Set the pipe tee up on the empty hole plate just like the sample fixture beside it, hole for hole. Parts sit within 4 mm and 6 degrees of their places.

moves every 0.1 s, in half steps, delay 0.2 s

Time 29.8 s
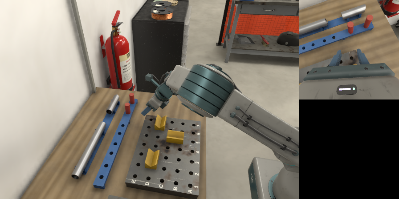C539 R490663435450583527547500588050e529571344

R444500533500522500500e480540505
R462508526502514500500
R475512517500508500500
R485510509500504500500
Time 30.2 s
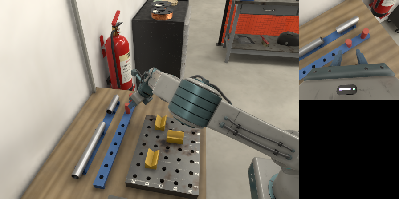C539 R476662443456583536563500578044e524580343

R492508506500502500497
R496504502500500500497
hold
hold
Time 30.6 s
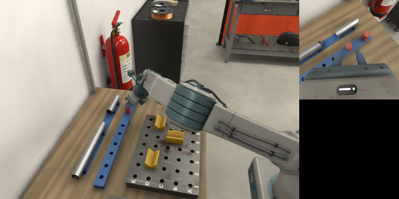C539 R474664445457583537565500576041e523584345

hold
R500502500
hold
hold
hold
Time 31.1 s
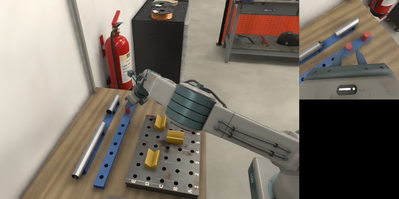C539 R473665445457583537565500576041e523584345

R496506506
R489516511502500502500
R485528515
R483534517
R483530515
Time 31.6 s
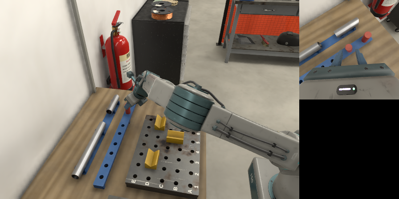C539 R472667446457582537565500576041e522586346

R487524511
R492514508
R494508504
R498504502
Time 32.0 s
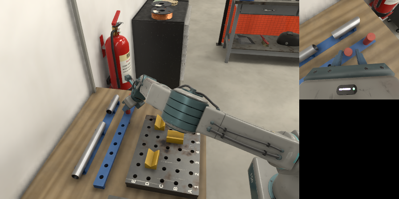C539 R469673449457582537565500576041e521591350

hold
hold
R500500500500500500460
hold
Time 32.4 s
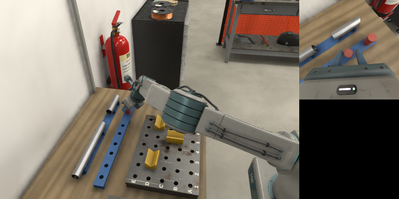C539 R468674449457582537565500576041e521593351

hold
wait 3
R500488500
R502474500
R502452494500498500500
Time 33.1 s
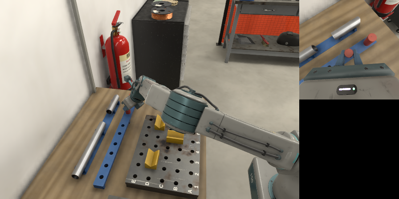C539 R468674449457582537565500576024e521593351

R505440480500496500500
R513446451500492500500
R521458425500490500500e514444439
R526472409500486500500e518444431
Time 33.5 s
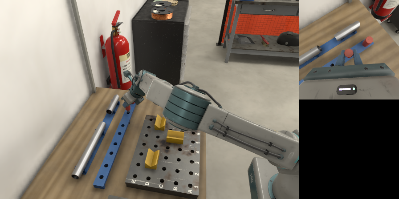C539 R469665448456582537564500577024e522587349

R526482401500484500500e522444431
R528488400500486500500
R528488398500486500500
R528488398500484500500
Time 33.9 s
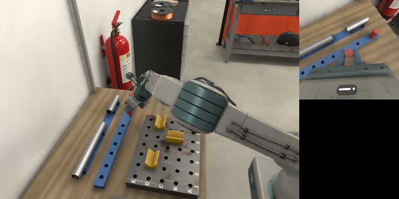C539 R474659430453582532556500583024e526575335

R528486400498484500500
R528486400498484500500e544456441
R528488398500484500500e546460439
R528488398500486500500e552458443
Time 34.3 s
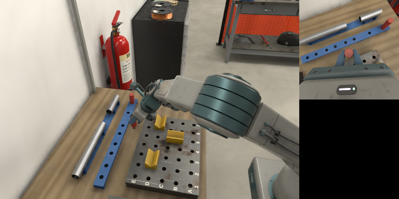C539 R480657408449582527547500588024e534563321

R530486400500486500500e555458447
R530488400500484500500
R528490398500484498500
R528500402500486500500
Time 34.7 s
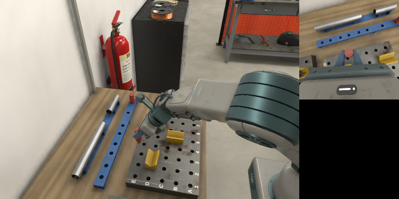C539 R486654386447582521537500593024e545554309

R528512408500486500500e543486457
R520526427500488500500
R513536451500492500500
R508538474
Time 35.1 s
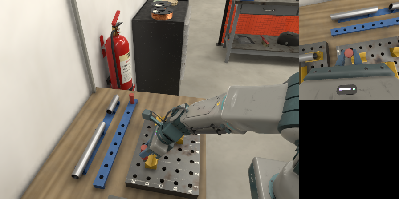C539 R492655365445582515527500596024e557548299

R505530488500498500500
R502520496
R500512500
R500506500
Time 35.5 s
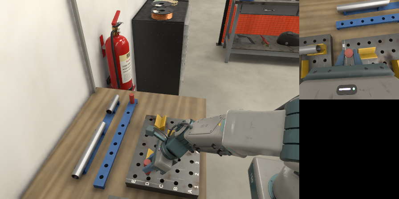C539 R494662357444582513523500597024e554553293

hold
hold
hold
R502502500
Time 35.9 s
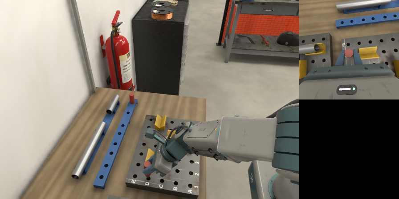C539 R494664357444582513523500597024e552555292

R502506498498498500500
R502510496
R502510498
R502510500
R502510500
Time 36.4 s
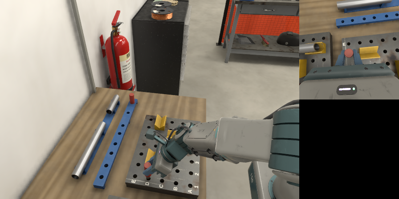C539 R494665357444582512522501598024e551556292

R502510500
R500510500
R500510500
R500510500
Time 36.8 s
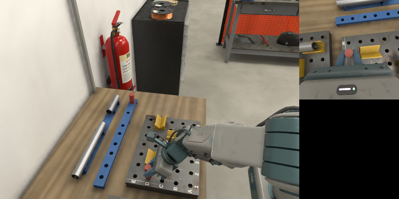C539 R494668357444582512522501598024e549558291

R500510500
R500510500
R502510500
R502506500
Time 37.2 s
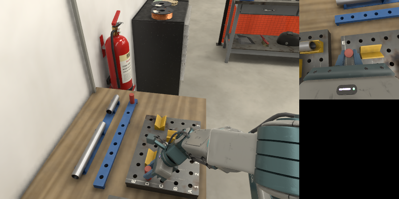C539 R494671356444582512522501598024e547560291

hold
hold
R502502500500500500518
R500500500
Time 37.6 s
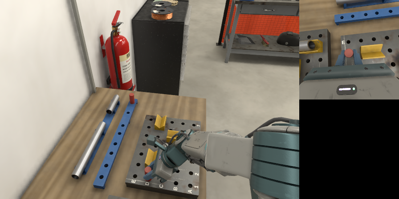C539 R494672356444582512522501598024e546562290

hold
R500500500498498500500
hold
hold
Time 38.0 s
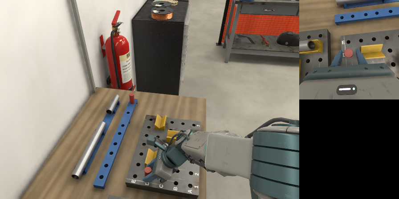C539 R494672356444582512522501598042e546562290

hold
R504486498
R508474498500502500500
R508462502498506498500e535462510
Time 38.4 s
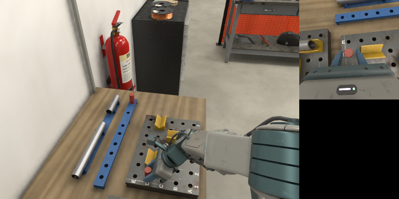C539 R494672356444582511521501598042e545562291

R500460506494510496500
R485472515490518495500
R470490526486526493500
R460502530484530493500
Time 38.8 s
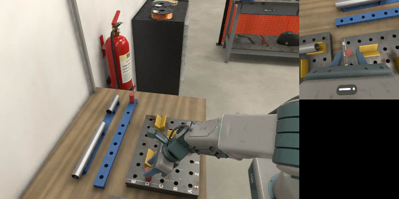C539 R495664357446583512527504596042e552554293

R456506531482532495500
R458506530482534495500e468516528
R456506529480534495500e465524520
R454506529480532497500
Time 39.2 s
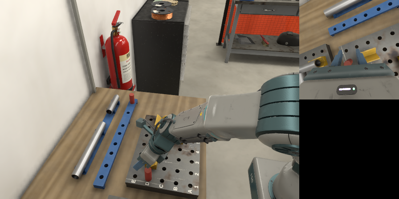C539 R486664364452587513548513587042e550552303

R454508531482534499500
R456508529482534501500
R454506529480534501500
R454504531480532503500
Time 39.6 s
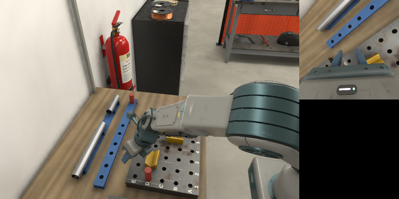C539 R476665370457590512568523570042e542557307

R454504531482532505500
R454506529482534505500
R452506529482534505500
R452504531484532507500
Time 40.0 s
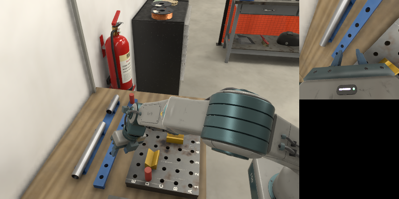C539 R467666377458590509582534547042e535564312

R452504531483532509500e475534521
R452504531483532509500
R452506529483532511500
R452504531485534511500
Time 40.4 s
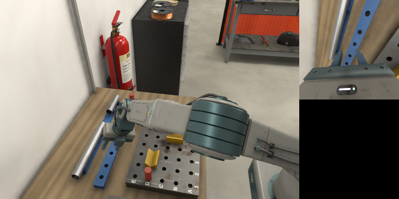C539 R456668383455589508588543521042e528572317

R452504531487532511500
R454508527489528511500
R460510526489524511500
R469514518494516508500
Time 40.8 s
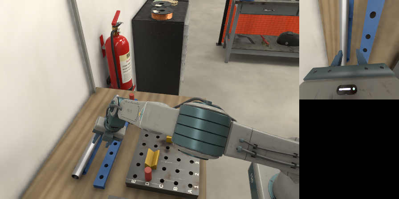C539 R446669390450586510586550495042e524579322

R475516513496510506500
R484516507
R492510506
R496506502
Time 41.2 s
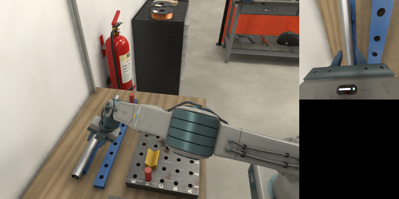C539 R439672394447584511582554483042e521585326

hold
hold
hold
R494508500
R488516499500498500500
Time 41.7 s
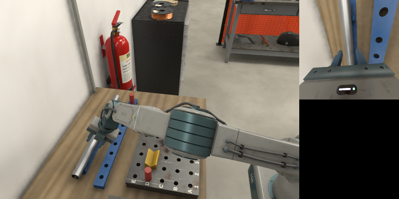C539 R438673394447584511582555483042e520586327

R482526501500496500500
R480530501
R484528501500498500500
R488520501
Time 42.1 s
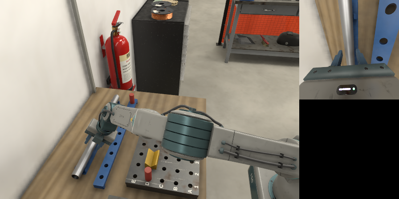C539 R435677394447584510582554484042e519589328

R492512502
R494508502
hold
R500502500
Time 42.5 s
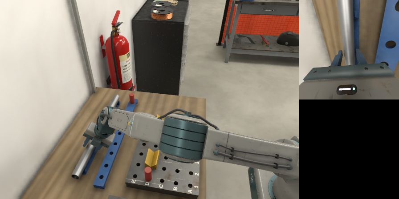C539 R433681394446584510582554485042e518594330

R500500500500500500460
R500500500500500500460
R500500500500500500465
hold
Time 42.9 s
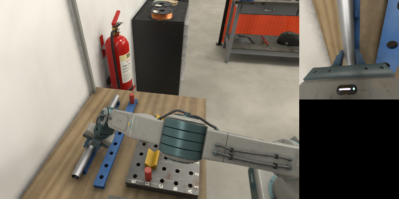C539 R433682394447584510583554485033e517594331

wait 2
R500486502
R502472500
R520454501
R544440501
